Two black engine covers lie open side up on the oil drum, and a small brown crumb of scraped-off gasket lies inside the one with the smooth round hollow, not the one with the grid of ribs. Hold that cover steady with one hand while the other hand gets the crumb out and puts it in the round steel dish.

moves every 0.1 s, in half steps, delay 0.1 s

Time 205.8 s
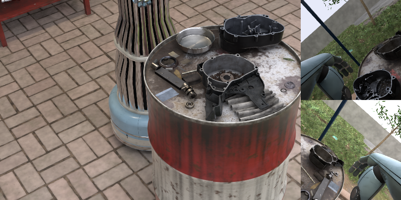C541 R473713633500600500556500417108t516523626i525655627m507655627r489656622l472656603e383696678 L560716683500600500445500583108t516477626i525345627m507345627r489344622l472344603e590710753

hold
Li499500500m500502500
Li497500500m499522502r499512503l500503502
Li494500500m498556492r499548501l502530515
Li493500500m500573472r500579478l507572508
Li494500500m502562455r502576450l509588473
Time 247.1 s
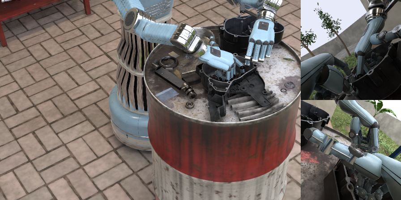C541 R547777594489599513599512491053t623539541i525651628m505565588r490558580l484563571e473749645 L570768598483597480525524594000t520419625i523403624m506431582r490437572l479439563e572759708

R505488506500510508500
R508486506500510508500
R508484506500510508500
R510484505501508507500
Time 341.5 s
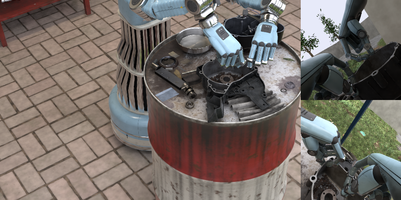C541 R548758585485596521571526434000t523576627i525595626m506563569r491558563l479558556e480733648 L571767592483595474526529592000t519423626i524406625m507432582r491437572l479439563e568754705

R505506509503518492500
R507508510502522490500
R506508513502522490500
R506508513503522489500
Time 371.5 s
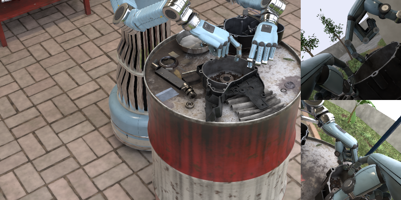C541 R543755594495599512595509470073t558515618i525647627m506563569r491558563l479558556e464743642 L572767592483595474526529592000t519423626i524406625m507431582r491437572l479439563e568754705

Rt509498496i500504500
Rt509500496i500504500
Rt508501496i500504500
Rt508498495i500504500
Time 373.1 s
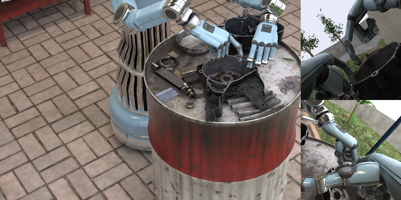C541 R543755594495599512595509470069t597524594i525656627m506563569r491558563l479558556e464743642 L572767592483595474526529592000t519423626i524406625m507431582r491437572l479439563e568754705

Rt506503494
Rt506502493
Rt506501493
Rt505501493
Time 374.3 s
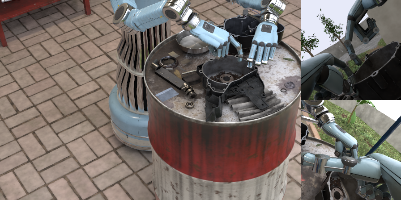C541 R543755594495599512595509470061t615532568i525656627m506563569r491558563l479558556e464743642 L572767592483595474526529592000t519423626i524406625m507431582r491437572l479439563e568754705

Rt503501492
Rt503502492
Rt503502492
Rt503502491
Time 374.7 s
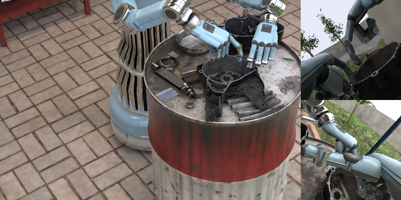C541 R543755594495599512595509470059t619534558i525656627m506563569r491558563l479558556e464743642 L572767592483595474526529592000t519423626i524406625m507431582r491437572l479439563e568754705

Rt502502491
Rt502502491
Rt502502491
Rt502501491
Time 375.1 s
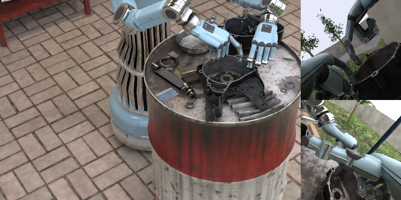C541 R543755594495599512595509470056t622537547i525656627m506563569r491558563l479558556e464743642 L572767592483595474526529592000t519423626i524406625m507431582r491437572l479439563e568754705

R500504503t501501494
R504524507501498499500
R506546513501494499500
R509560513500494500500
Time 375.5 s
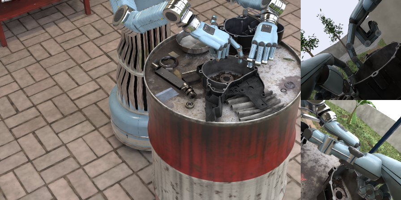C541 R544761595495599512596509472054t623538541i525656627m506563569r491558563l479558556e463748642 L572767592483595474526529592000t519423626i524406625m507431582r491437572l479439563e568754705

R511562515500494500500
R509562513
R508558512
R507544510
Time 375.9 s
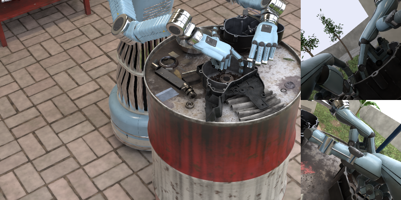C541 R546774598494599512596509474054t623538541i525656627m506563569r491558563l479558556e461757643 L572767592483595475526529592000t519423626i524406625m507431582r491437572l479439563e568754705

R504530507
R501516504
hold
hold
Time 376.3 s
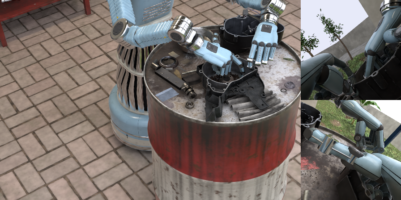C541 R546778599495599512596508474054t623538541i524655627m506563569r491558563l479558556e460760643 L572767592483595474526529592000t519423626i524406625m507431582r491437572l479439563e568754705

R500500500i501499500
Ri502499500
hold
R499500501
R497502500500498500500
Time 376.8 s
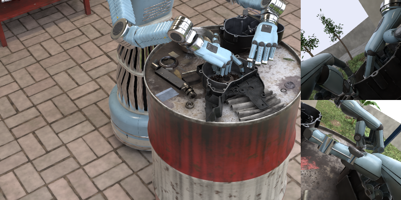C541 R546778598495599512596508474054t623538541i525655627m506563569r491558563l479558556e460760643 L572767592483595474526529592000t519423626i524406625m507431582r491437572l479439563e568754705

R496502498i501500500
Ri500501500
R496500501i499501500
Ri498501500
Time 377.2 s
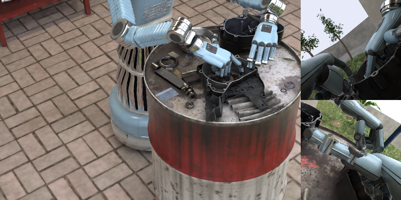C541 R546779598495599512596508475054t623538541i526655627m506563569r491558563l479558556e460760643 L572767592483595474526529592000t519423626i524406625m507431582r491437572l479439563e568754705

hold
hold
Ri500499500
R497500500i501499500
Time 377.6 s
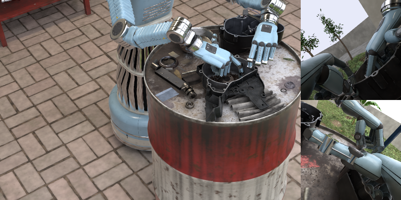C541 R545779598495599512596508475055t623538541i524656627m506563569r491558563l479558556e459760643 L572767592483595474526529592000t519423626i524406625m507431582r491437572l479439563e568754705

hold
hold
Ri500499501
hold
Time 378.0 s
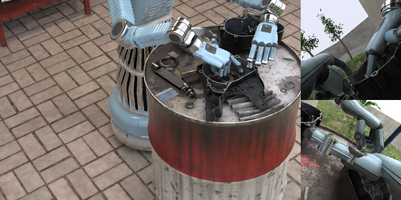C541 R545779598495599512596508475054t623538541i525656627m506563569r491558563l479558556e459760643 L572767592483595474526529592000t519423626i524406625m507431582r491437572l479439563e568754705

Ri500498502
hold
Ri499497501
R497500500i499497500
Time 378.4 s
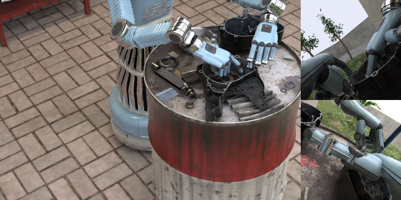C541 R545779598495599512596508475054t623538541i525655628m506563569r491558563l479558556e459760643 L572767592483595474526529592000t519423626i524406625m507431582r491437572l479439563e568754705

Ri499498499
hold
Ri499500499
hold
Ri500500501
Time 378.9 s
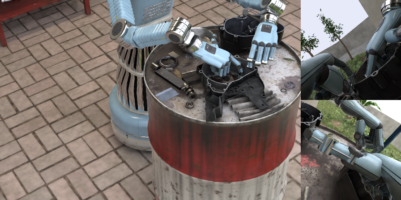C541 R545779598495599512596508475054t623538541i524655626m506563569r491558563l479558556e459760643 L571767592483595474526529592000t519423626i524406625m507431582r491437572l479439563e568754705

R499496499
Ri501498503
Ri501498503
R499496501
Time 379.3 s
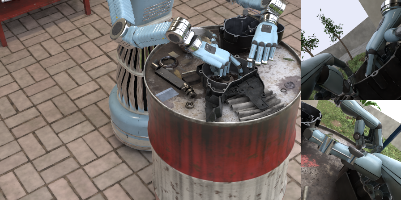C541 R545778598495599512596508475054t623538541i525655628m506563569r491558563l479558556e459760643 L571767592483595474526529592000t519423626i524406625m507431582r491437572l479439563e568754705

R497496500i500498501
Ri499499499
Ri498503497
Ri498504496
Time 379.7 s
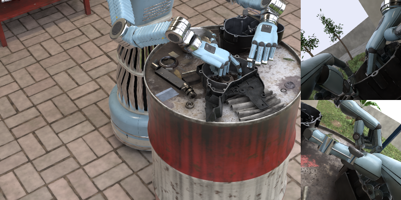C541 R544778597495599512596508475054t623538541i525655628m506563569r491558563l479558556e459760643 L571767592483595474526529592000t519423626i524406625m507431582r491437572l479439563e568754705

Ri498504496
Ri500499500
hold
Ri501497503
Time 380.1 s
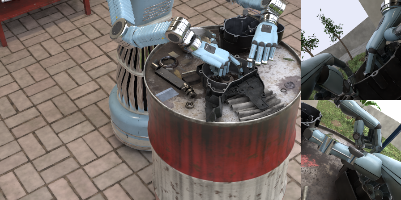C541 R544778597494599512596508475055t623538541i524658625m506563569r491558563l479558556e459760643 L571767592483595474526529592000t519423626i524406625m507431582r491437572l479439563e568754705

R501496501
Ri501499501
R501498501
hold
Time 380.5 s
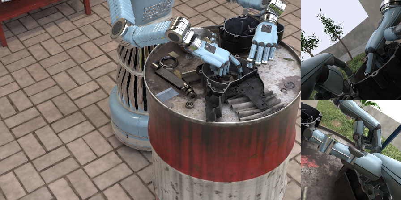C541 R545778597494599512596508475054t623538541i525655628m506563569r491558563l479558556e459759643 L571767592483595474526529592000t519423626i524406625m507431582r491437572l479439563e568754705

hold
R501500501
R506500503
R506502503
R503502503
R500504503
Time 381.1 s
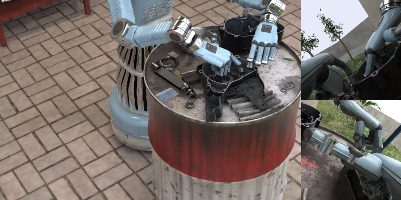C541 R546778598494599512596508475054t623538541i525655628m506563569r491558563l479558556e460760643 L571767592483595474526529592000t519423626i524406625m507431582r491437572l479439563e568754705

R499502501
R497500500
hold
R497500500
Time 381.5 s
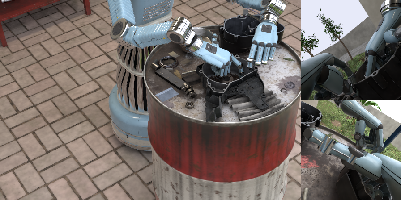C541 R545779598495599512596508475054t623538541i525655628m506563569r491558563l479558556e460760643 L571767592483595474526529592000t519423626i524406625m507431582r491437572l479439563e568754705

hold
hold
hold
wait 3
R497500500
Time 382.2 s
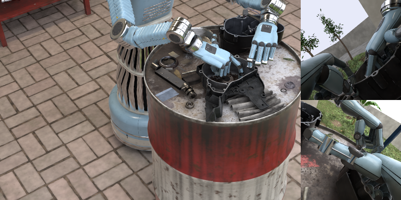C541 R545779598495599512596508475054t623538541i525655628m506563569r491558563l479558556e459760643 L571767592483595474526529592000t519423626i524406625m507431582r491437572l479439563e568754705

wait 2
Ri499499500
Ri499498500
R501500501i498498500
Ri499497500
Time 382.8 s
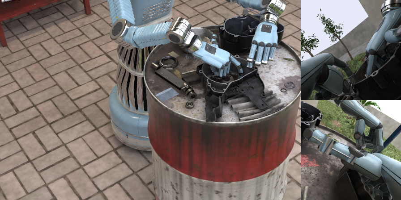C541 R545779598495599512596508475054t623538541i525655627m506563569r491558563l479558556e459760643 L571767592483595474526529592000t519423626i524406625m507431582r491437572l479439563e568754705

R499500501
Ri500499501
R496500498i501500502
R496498498
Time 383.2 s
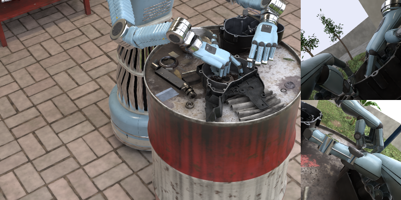C541 R545779598495599512596508475054t623538541i525655627m506563569r491558563l479558556e459760643 L571767592483595474526529592000t519423626i524406625m507431582r491437572l479439563e568754705

R497498500i501499502
R499496501
R499496501i500497501
R497494500i499497500
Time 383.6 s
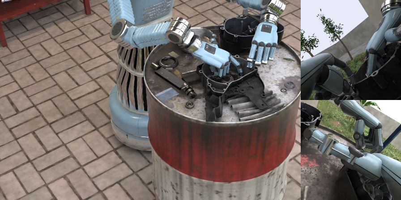C541 R544778598495599512596508475054t623538541i526655628m506563569r491558563l479558556e459760643 L571767592483595474526529592000t519423626i524406625m507431582r491437572l479439563e568754705

R497494500i498499499
R497494500i497501498
R496496498i497502497
R496496498i499501499
